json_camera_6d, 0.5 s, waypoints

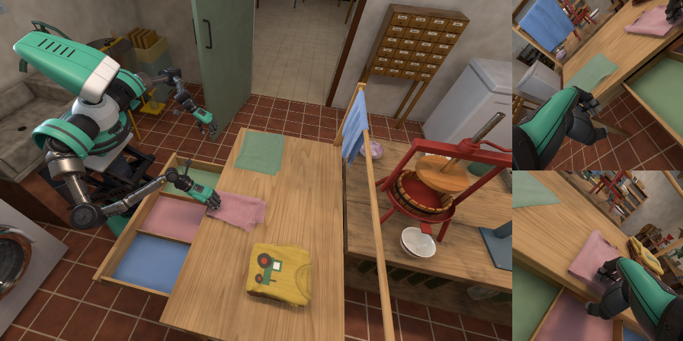R -208 145 1071, 12 67 73, 97 8 -24, 50, tips 15 14 124, 21 79 125, 4 80 125, -12 79 122, -28 82 109. L -261 -201 1266, 2 66 75, -95 -22 22, 31, tips 15 -24 125, 21 -69 126, 4 -70 125, -13 -70 122, -27 -72 109. Base. Camera 1732, 5 -64 -76
{"right": {"position": [-0.208, 0.145, 1.071], "rotation": [0.221, -0.738, 0.637, 0.968, 0.085, -0.238], "gripper": 0.050, "thumb": [0.015, 0.014, 0.124], "index": [0.021, 0.079, 0.125], "middle": [0.004, 0.080, 0.125], "ring": [-0.012, 0.079, 0.122], "little": [-0.028, 0.082, 0.109]}, "left": {"position": [-0.261, -0.201, 1.266], "rotation": [-0.308, 0.717, -0.625, -0.951, -0.220, 0.217], "gripper": 0.031, "thumb": [0.015, -0.024, 0.125], "index": [0.021, -0.069, 0.126], "middle": [0.004, -0.070, 0.125], "ring": [-0.013, -0.070, 0.122], "little": [-0.027, -0.072, 0.109]}, "base": [0.000, 0.000, 0.000]}

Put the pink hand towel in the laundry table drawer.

{"right": {"position": [-0.237, 0.150, 1.088], "rotation": [0.221, -0.740, 0.635, 0.765, -0.272, -0.584], "gripper": 0.050, "thumb": [0.015, 0.014, 0.124], "index": [0.021, 0.080, 0.125], "middle": [0.004, 0.077, 0.125], "ring": [-0.012, 0.079, 0.122], "little": [-0.027, 0.082, 0.109]}, "left": {"position": [-0.261, -0.201, 1.266], "rotation": [-0.308, 0.718, -0.624, -0.951, -0.220, 0.217], "gripper": 0.031, "thumb": [0.015, -0.024, 0.124], "index": [0.021, -0.070, 0.126], "middle": [0.004, -0.070, 0.125], "ring": [-0.013, -0.070, 0.122], "little": [-0.027, -0.072, 0.109]}, "base": [0.000, 0.000, 0.000]}
